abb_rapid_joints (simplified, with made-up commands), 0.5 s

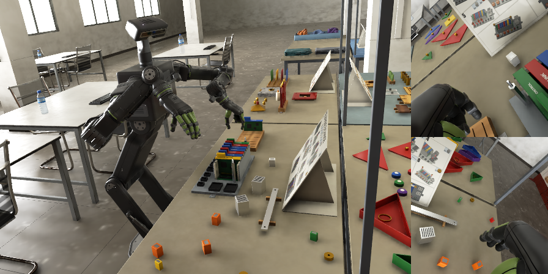R joints 9 75 27 121 -112 102 -142, 381 -451 337, 0 0 -100, 94 -34 0, 96, tips 15 -12 123, 21 106 124, 4 106 125, -13 107 122, -28 104 102. L joints 75 40 -89 129 40 -90 89, 414 100 149, -3 0 -100, -100 -1 3, 35, tips 15 -12 125, 15 -81 125, 6 -44 74, -10 -40 66, -22 -39 59. Torso joints 461. Base. Camera 855 -1504 756, -33 87 -36, 94 32 -10
T_ROB_R: MoveAbsJ [9.3,75.1,26.8,121.1,-112.5,101.5,-141.6], v10, fine, tool0;
T_ROB_R: g_MoveTo 96.0;
T_ROB_R: Set_thumb [15.0,-12.0,123.1];
T_ROB_R: Set_index [21.1,105.7,124.2];
T_ROB_R: Set_middle [4.0,106.2,125.3];
T_ROB_R: Set_ring [-12.5,106.7,121.6];
T_ROB_R: Set_little [-28.1,104.4,102.2];
T_ROB_L: MoveAbsJ [75.0,40.0,-89.4,128.7,40.1,-89.6,89.0], v10, fine, tool0;
T_ROB_L: g_MoveTo 34.8;
T_ROB_L: Set_thumb [14.9,-12.4,124.7];
T_ROB_L: Set_index [15.3,-80.7,125.4];
T_ROB_L: Set_middle [6.2,-43.6,74.3];
T_ROB_L: Set_ring [-9.9,-39.9,66.3];
T_ROB_L: Set_little [-21.6,-39.5,59.0];
Set_torso [460.6];
Set_base [0.0,0.0,0.0];

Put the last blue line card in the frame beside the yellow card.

T_ROB_R: MoveAbsJ [9.3,75.1,26.7,121.0,-112.6,101.4,-141.8], v10, fine, tool0;
T_ROB_R: Set_thumb [14.9,-11.9,123.1];
T_ROB_R: Set_middle [3.9,106.2,125.3];
T_ROB_L: MoveAbsJ [73.4,65.9,-88.2,132.0,42.6,-72.4,73.5], v300, fine, tool0;
T_ROB_L: Set_thumb [14.8,-12.5,124.7];
T_ROB_L: Set_index [15.3,-80.1,125.5];
T_ROB_L: Set_middle [6.2,-43.6,74.4];
T_ROB_L: Set_ring [-9.9,-39.8,66.3];
T_ROB_L: Set_little [-21.4,-39.5,59.1];
Set_base [0.0,0.1,0.0];
